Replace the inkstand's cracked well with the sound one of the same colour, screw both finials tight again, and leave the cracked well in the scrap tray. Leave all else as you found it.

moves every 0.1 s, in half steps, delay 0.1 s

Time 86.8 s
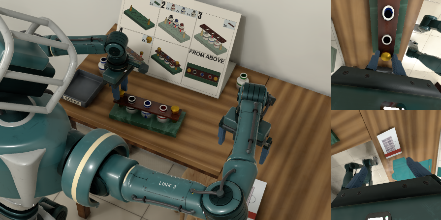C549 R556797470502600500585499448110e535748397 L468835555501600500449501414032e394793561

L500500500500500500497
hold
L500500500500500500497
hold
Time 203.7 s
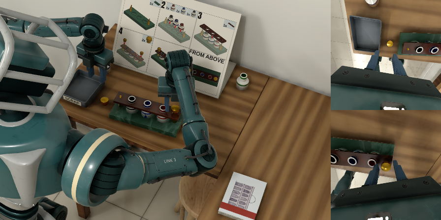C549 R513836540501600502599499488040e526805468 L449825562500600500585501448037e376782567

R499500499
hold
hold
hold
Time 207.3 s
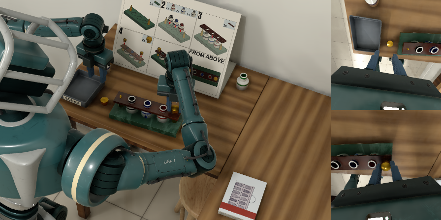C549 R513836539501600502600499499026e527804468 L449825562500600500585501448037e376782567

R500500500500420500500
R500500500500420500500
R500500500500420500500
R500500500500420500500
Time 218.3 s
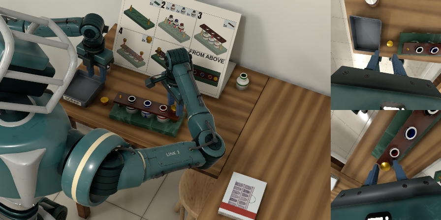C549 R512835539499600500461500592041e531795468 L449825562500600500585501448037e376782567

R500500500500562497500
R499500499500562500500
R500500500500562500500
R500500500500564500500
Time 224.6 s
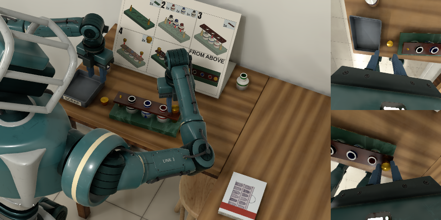C549 R513836540502600500598498522026e525804469 L449825562500600500585501448037e376782567

R500500500499470501500
R500500500499470501500
R500500500500470500500
R500500500500470500500
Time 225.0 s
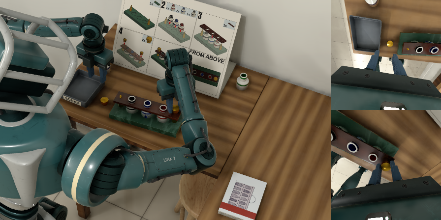C549 R513836540501600500590499544026e526803469 L449825562500600500585501448037e376782567

R500500500500468500500
R500500500500468500500
R500500500501470501500
R500500500501470501500
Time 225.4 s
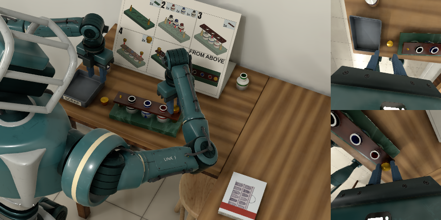C549 R513836540501600500577499564026e527802469 L449825562500600500585501448037e376782567

R500500500500474500500
R500500500500484500500
hold
hold
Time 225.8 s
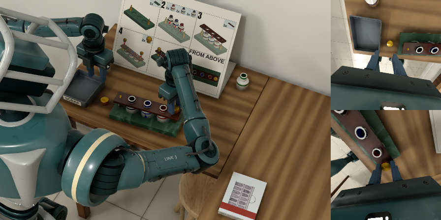C549 R513836540501600501566499575026e528801468 L449825562500600500585501448037e376782567

hold
R500500500500478500500
R500500500499448501500
R500500500499430501500
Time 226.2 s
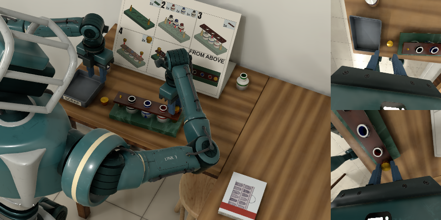C549 R512836539500600500552500585026e528800468 L449825562500600500585501448037e376782567

R500500500500426500500
R500500500500424500500
R500500500499424501500
R500500500499426501500
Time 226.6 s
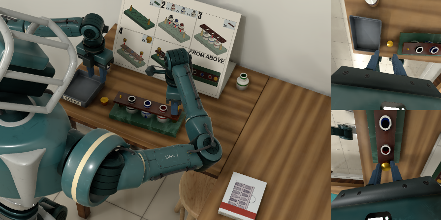C549 R512835539500600500499500600026e530797468 L449825562500600500585501448037e376782567

R500500500501426501500
R500500500501424501500
R500500500500424500500
R500500500499426501500
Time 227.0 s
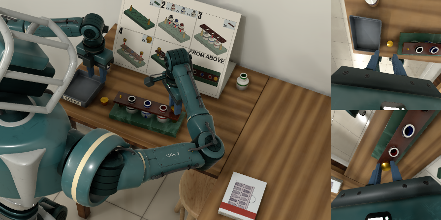C549 R512835539499600499446500584026e531795468 L449825562500600500585501448037e376782567

R500500500500426503500
R500500500501426501500
R500500500500424500500
R500500500500426500500
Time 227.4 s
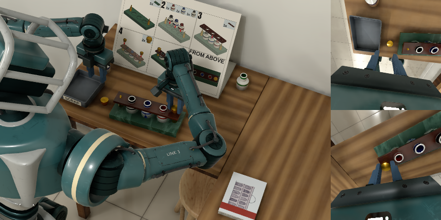C549 R512835538499600499410500543026e532793468 L449825562500600500585501448037e376782567

R500500500500446500500
hold
hold
R500500500500500500500
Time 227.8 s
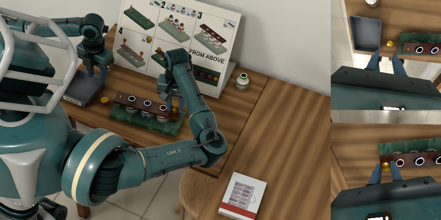C549 R512835538499600498402500520026e532792468 L449825562500600500585501448037e376782567

hold
R500498500
hold
R500496500
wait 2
R500498500
hold
R500498500
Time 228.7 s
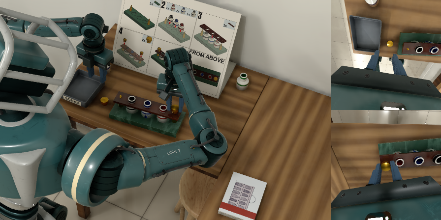C549 R512835538499600498402500520026e532792468 L449825562500600500585501448037e376782567

R500498500
R500496500
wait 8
R500502500
R500504500
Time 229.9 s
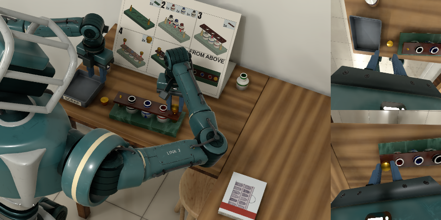C549 R512834538499600498402500520026e532792468 L449825562500600500585501448037e376782567

R500504500
R500502500
R500502500
hold
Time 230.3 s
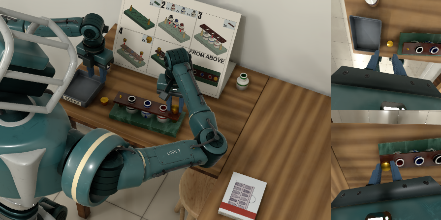C549 R512835538499600498402500520026e532792468 L449825562500600500585501448037e376782567

hold
R500500500500500500515
hold
hold
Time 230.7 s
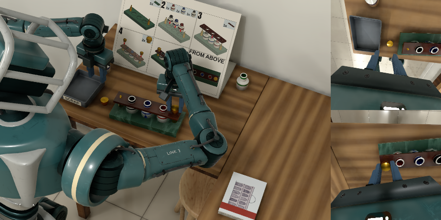C549 R512835538499600498402500520032e532792468 L449825562500600500585501448037e376782567

hold
hold
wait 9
R500500500500508500500
R500500500500530500500
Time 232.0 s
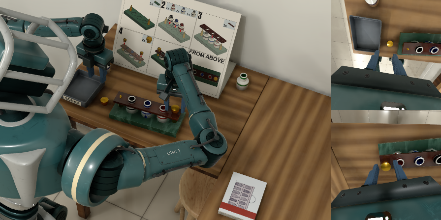C549 R512835538499600498402500521041e532792468 L449825562500600500585501448037e376782567

R500500500500552500500
R500500500500562500500
R500500500500564497500
R500500500500562497500
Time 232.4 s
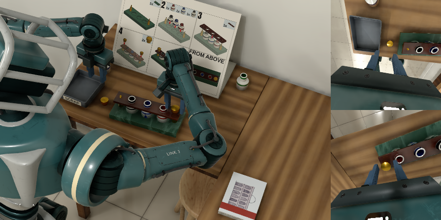C549 R512835538499600499417500556041e532794468 L449825562500600500585501448037e376782567

R499500501500562500500
R500500500500562500500
R500500500500562500500
R500500500500562500500
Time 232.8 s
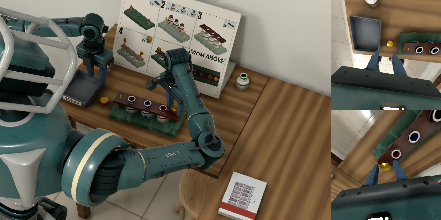C549 R512835539499600499456500590041e531796468 L449825562500600500585501448037e376782567

R500500500499562499500
R500500500500562497500
R500502500500564497500
R500500500500562500500
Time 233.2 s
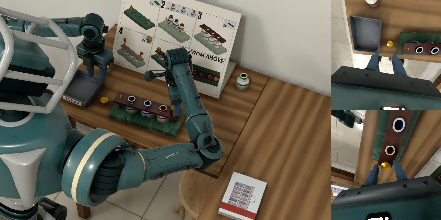C549 R512835539500600500495500600041e529798468 L449825562500600500585501448037e376782567

R500500500500562500500
R500500500500562500500
R499500499500562500500
R501500499500562497500
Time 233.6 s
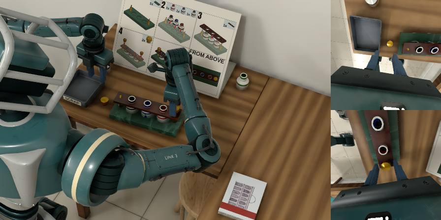C549 R512835539500600500540501592041e528801469 L449825562500600500585501448037e376782567

R500500500500562497500
R499500501500562500500
R500500500500562500500
R500500500500562500500
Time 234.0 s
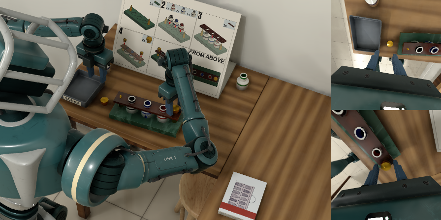C549 R513835539500600500577500564041e526803469 L449825562500600500585501448037e376782567

R500500500500562500500
R500500500499562499500
R500500500500562497500
R500500500501562499500
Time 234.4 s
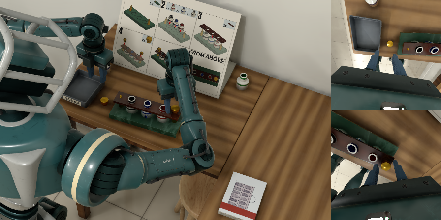C549 R513835540501600499597499522041e524806470 L449825562500600500585501448037e376782567

R500500500500562500500
R499500501500554500500
R500502500500532500500
hold
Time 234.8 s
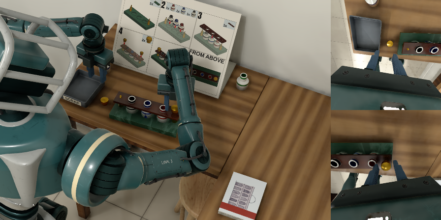C549 R513835539501600499598499481041e522808470 L449825562500600500585501448037e376782567

R500500500
hold
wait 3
R500500500500500500497
hold
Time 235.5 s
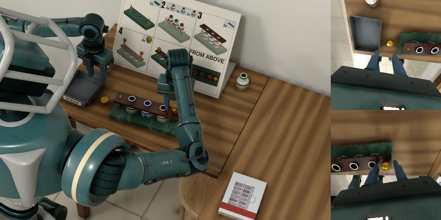C549 R513836539501600499598499480041e522808470 L449825562500600500585501448037e376782567

R500500500500500500497
hold
R500500500500500500497
hold
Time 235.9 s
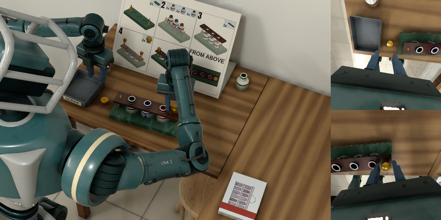C549 R513836539501600499598499480032e522808470 L449825562500600500585501448037e376782567

R500500500500500500497
hold
R500500500500500500497
hold
